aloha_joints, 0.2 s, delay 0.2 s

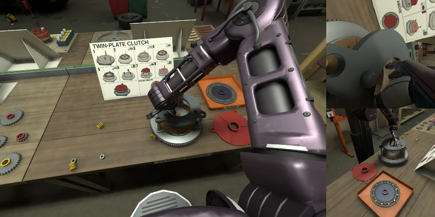R joints 114 20 -141 118 68 -75 93, 443 -169 969, -25 -52 -82, 97 -13 -21, 81, tips 41 11 104, 20 108 94, -3 101 105, -12 93 102, -33 104 71. Torso joints 720. Base. Head -13 52. Camera 127 -20 1434, 60 -14 -79, -23 -97 0
[1.997, 0.342, -2.469, 2.065, 1.194, -1.316, 1.629, 1.00, 0.041, 0.011, 0.104, 0.020, 0.108, 0.094, -0.003, 0.101, 0.105, -0.012, 0.093, 0.102, -0.033, 0.104, 0.071, 0.720, 0.000, 0.000, 0.000, -0.231, 0.907]

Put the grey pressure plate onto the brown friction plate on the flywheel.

[1.998, 0.333, -2.462, 2.063, 1.206, -1.325, 1.626, 1.00, 0.049, -0.024, 0.089, 0.020, 0.107, 0.094, -0.011, 0.116, 0.094, -0.022, 0.110, 0.092, -0.033, 0.104, 0.072, 0.721, 0.000, 0.000, 0.000, -0.231, 0.907]
